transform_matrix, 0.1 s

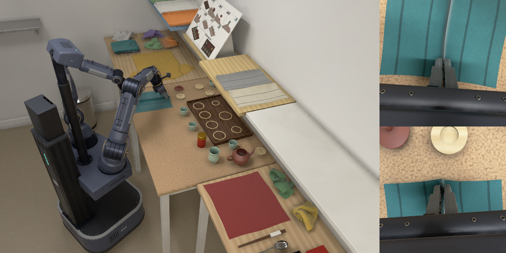R 605 -32 816, 38 -19 -91, -47 -88 0, 5. L 430 70 816, 38 -19 -91, -46 -89 0, 2. Base. Camera -546 -1242 1993, 57 49 -65, 67 -74 3
right matrix: 0.800 -0.467 0.377 0.605 -0.425 -0.884 -0.195 -0.032 0.424 -0.004 -0.906 0.816; gripper: 0.005
left matrix: 0.801 -0.464 0.378 0.430 -0.422 -0.886 -0.193 0.070 0.425 -0.005 -0.905 0.816; gripper: 0.002
base: 0.000 0.000 0.000

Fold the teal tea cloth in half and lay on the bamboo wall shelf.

right matrix: 0.803 -0.467 0.371 0.605 -0.424 -0.884 -0.195 -0.033 0.419 0.000 -0.908 0.819; gripper: 0.007
left matrix: 0.803 -0.465 0.373 0.430 -0.423 -0.886 -0.192 0.070 0.419 -0.004 -0.908 0.820; gripper: 0.000
